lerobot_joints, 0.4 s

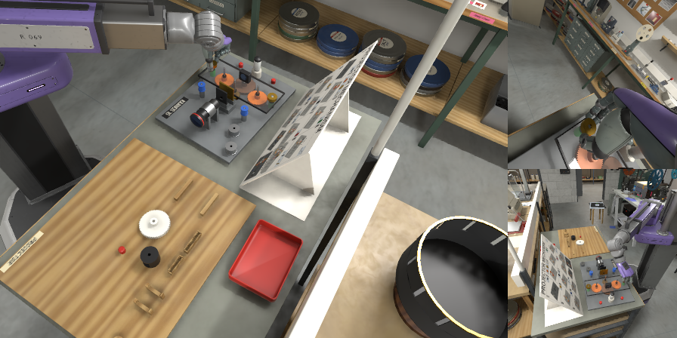R joints -61 87 117 36 -78 -81, 250 590 65, 1 1 -100, -73 69 0, 25, tips 16 26 122, 24 67 122, 6 66 123, -8 30 69, -18 31 61. Torso joints 662. Base. Camera 1034 111 842, -42 37 -83, 59 80 6
{"j1.pos": -60.9, "j2.pos": 86.7, "j3.pos": 117.4, "j4.pos": 36.4, "j5.pos": -78.3, "j6.pos": -80.9, "grip.pos": 27, "thumb_x.pos": 16.1, "thumb_y.pos": 26.0, "thumb_z.pos": 122.4, "index_x.pos": 24.4, "index_y.pos": 66.6, "index_z.pos": 122.5, "middle_x.pos": 5.8, "middle_y.pos": 65.9, "middle_z.pos": 123.3, "ring_x.pos": -8.4, "ring_y.pos": 29.7, "ring_z.pos": 69.3, "little_x.pos": -17.9, "little_y.pos": 30.8, "little_z.pos": 61.3, "t1.pos": 661.6, "forward.pos": 0.0, "left.pos": 0.0, "turn_left.pos": 0.0}

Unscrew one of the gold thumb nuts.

{"j1.pos": -63.0, "j2.pos": 86.3, "j3.pos": 68.2, "j4.pos": 28.8, "j5.pos": -61.3, "j6.pos": -53.0, "grip.pos": 33, "thumb_x.pos": 14.3, "thumb_y.pos": 23.0, "thumb_z.pos": 121.9, "index_x.pos": 24.1, "index_y.pos": 71.2, "index_z.pos": 122.5, "middle_x.pos": 5.8, "middle_y.pos": 70.2, "middle_z.pos": 122.9, "ring_x.pos": -8.3, "ring_y.pos": 29.7, "ring_z.pos": 67.5, "little_x.pos": -17.6, "little_y.pos": 30.9, "little_z.pos": 60.3, "t1.pos": 661.6, "forward.pos": 0.0, "left.pos": 0.0, "turn_left.pos": 0.0}
